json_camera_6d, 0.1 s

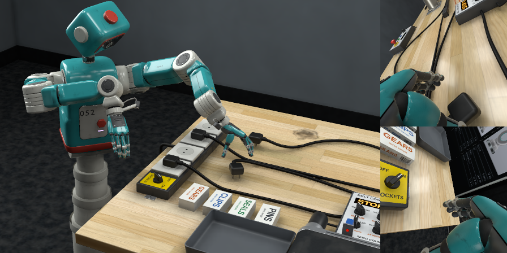R -178 58 1676, -3 90 44, 35 42 -84, 63, tips 10 -8 81, 14 69 82, 3 70 83, -8 70 80, -19 69 68. L 131 77 1753, 2 99 14, -99 4 -14, 63, tips 10 8 81, 14 -69 82, 3 -70 83, -8 -70 80, -19 -69 68. Camera 912, 3 -90 -44
{"right": {"position": [-0.178, 0.058, 1.676], "rotation": [0.937, -0.127, 0.326, 0.348, 0.422, -0.837], "gripper": 0.063, "thumb": [0.010, -0.008, 0.081], "index": [0.014, 0.069, 0.082], "middle": [0.003, 0.070, 0.083], "ring": [-0.008, 0.070, 0.080], "little": [-0.019, 0.069, 0.068]}, "left": {"position": [0.131, 0.077, 1.753], "rotation": [0.145, 0.141, -0.979, -0.989, 0.038, -0.141], "gripper": 0.063, "thumb": [0.010, 0.008, 0.081], "index": [0.014, -0.069, 0.082], "middle": [0.003, -0.070, 0.083], "ring": [-0.008, -0.070, 0.080], "little": [-0.019, -0.069, 0.068]}}

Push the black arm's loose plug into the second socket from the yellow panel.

{"right": {"position": [-0.178, 0.058, 1.676], "rotation": [0.937, -0.128, 0.326, 0.348, 0.421, -0.837], "gripper": 0.063, "thumb": [0.010, -0.008, 0.081], "index": [0.014, 0.069, 0.082], "middle": [0.003, 0.070, 0.083], "ring": [-0.008, 0.070, 0.080], "little": [-0.019, 0.069, 0.068]}, "left": {"position": [0.131, 0.091, 1.759], "rotation": [0.145, 0.141, -0.979, -0.989, 0.038, -0.141], "gripper": 0.060, "thumb": [0.010, 0.003, 0.082], "index": [0.014, -0.064, 0.083], "middle": [0.003, -0.065, 0.083], "ring": [-0.008, -0.065, 0.080], "little": [-0.019, -0.065, 0.070]}}
